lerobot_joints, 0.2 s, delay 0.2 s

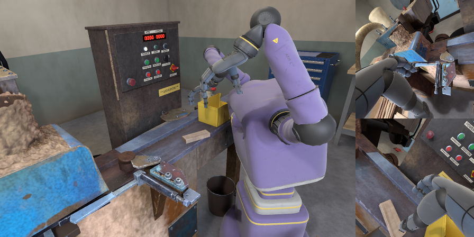R joints 146 9 -94 109 -79 103 -49, 426 -21 1092, 6 5 -100, 81 -58 2, 66, tips 17 1 107, 26 83 107, 7 83 107. L joints 159 62 -82 87 99 -116 28, 404 406 1294, 0 0 -100, -100 0 0, 83, tips 17 11 104, 26 -92 107, 7 -92 107. Torso joints 228. Camera 529 1010 1496, 1 -91 -42, -100 2 -5
{"right_j1.pos": 145.5, "right_j2.pos": 9.2, "right_j3.pos": -94.0, "right_j4.pos": 108.9, "right_j5.pos": -79.1, "right_j6.pos": 102.6, "right_j7.pos": -49.4, "right_grip.pos": 80, "right_thumb_x.pos": 16.9, "right_thumb_y.pos": 1.3, "right_thumb_z.pos": 106.8, "right_index_x.pos": 26.3, "right_index_y.pos": 82.6, "right_index_z.pos": 107.0, "right_middle_x.pos": 7.2, "right_middle_y.pos": 82.6, "right_middle_z.pos": 107.0, "left_j1.pos": 158.7, "left_j2.pos": 62.1, "left_j3.pos": -82.4, "left_j4.pos": 87.4, "left_j5.pos": 99.0, "left_j6.pos": -115.6, "left_j7.pos": 28.0, "left_grip.pos": 100, "left_thumb_x.pos": 16.7, "left_thumb_y.pos": 10.8, "left_thumb_z.pos": 104.2, "left_index_x.pos": 26.3, "left_index_y.pos": -91.8, "left_index_z.pos": 106.6, "left_middle_x.pos": 7.2, "left_middle_y.pos": -91.8, "left_middle_z.pos": 106.6, "t1.pos": 227.9}

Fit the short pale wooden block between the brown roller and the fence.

{"right_j1.pos": 138.7, "right_j2.pos": 5.0, "right_j3.pos": -104.6, "right_j4.pos": 112.1, "right_j5.pos": -78.0, "right_j6.pos": 100.6, "right_j7.pos": -20.7, "right_grip.pos": 85, "right_thumb_x.pos": 17.0, "right_thumb_y.pos": -2.7, "right_thumb_z.pos": 105.4, "right_index_x.pos": 26.3, "right_index_y.pos": 83.4, "right_index_z.pos": 106.1, "right_middle_x.pos": 7.2, "right_middle_y.pos": 83.4, "right_middle_z.pos": 106.1, "left_j1.pos": 158.8, "left_j2.pos": 62.1, "left_j3.pos": -82.3, "left_j4.pos": 87.3, "left_j5.pos": 99.0, "left_j6.pos": -115.7, "left_j7.pos": 28.0, "left_grip.pos": 100, "left_thumb_x.pos": 16.7, "left_thumb_y.pos": 10.8, "left_thumb_z.pos": 104.2, "left_index_x.pos": 26.3, "left_index_y.pos": -91.8, "left_index_z.pos": 106.6, "left_middle_x.pos": 7.2, "left_middle_y.pos": -91.8, "left_middle_z.pos": 106.6, "t1.pos": 227.4}
